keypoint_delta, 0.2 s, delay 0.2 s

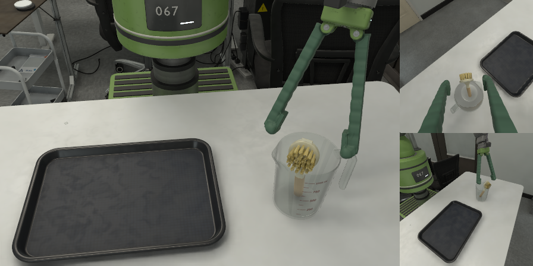R 189 440 499, -19 92 -35, -88 0 48, 109. Camera 1408, 0 66 75, 100 0 0

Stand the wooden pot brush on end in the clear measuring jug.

R511449517526501486471498516
